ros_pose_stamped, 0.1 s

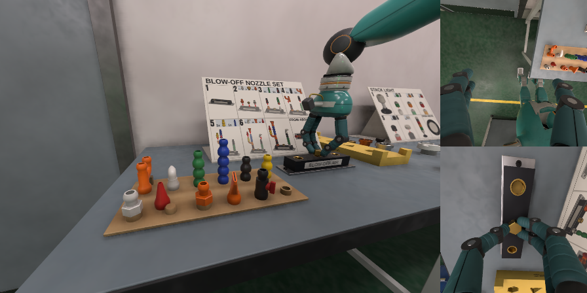R 481 -385 54, 5 0 -100, 99 11 5, 10, tips 0 -14 145, 12 14 146, -12 13 146. L 463 246 338, 0 0 -100, 0 -100 0, 126, tips 0 75 145, 12 -74 147, -12 -74 147. Base. Head -16 15. Camera 188 -25 162, 93 -26 -26, -27 -96 0
right_pose: {position: {x: 0.4807, y: -0.3850, z: 0.0542}, orientation: {x: 0.669, y: 0.743, z: 0.016, w: 0.018}}
right_gripper: {position: 0.0102}
right_thumb: {thumb_x: 0.0000, thumb_y: -0.0137, thumb_z: 0.1453}
right_index: {index_x: 0.0115, index_y: 0.0140, index_z: 0.1461}
right_middle: {middle_x: -0.0115, middle_y: 0.0131, middle_z: 0.1460}
left_pose: {position: {x: 0.4635, y: 0.2457, z: 0.3384}, orientation: {x: -1.000, y: 0.000, z: 0.000, w: 0.000}}
left_gripper: {position: 0.1261}
left_thumb: {thumb_x: 0.0000, thumb_y: 0.0752, thumb_z: 0.1454}
left_index: {index_x: 0.0115, index_y: -0.0741, index_z: 0.1465}
left_middle: {middle_x: -0.0115, middle_y: -0.0741, middle_z: 0.1465}
base: {forward: 0.0000, left: 0.0000, turn_left: 0.000}
head: {pan: -0.273, tilt: 0.261}

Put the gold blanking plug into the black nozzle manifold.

right_pose: {position: {x: 0.4836, y: -0.3861, z: 0.0532}, orientation: {x: 0.821, y: 0.570, z: 0.013, w: 0.025}}
right_gripper: {position: 0.0005}
right_thumb: {thumb_x: 0.0000, thumb_y: 0.0099, thumb_z: 0.1338}
right_index: {index_x: 0.0115, index_y: -0.0052, index_z: 0.1374}
right_middle: {middle_x: -0.0115, middle_y: -0.0048, middle_z: 0.1383}
left_pose: {position: {x: 0.4641, y: 0.2453, z: 0.3381}, orientation: {x: -1.000, y: 0.000, z: 0.001, w: 0.001}}
base: {forward: 0.0001, left: 0.0001, turn_left: 0.000}
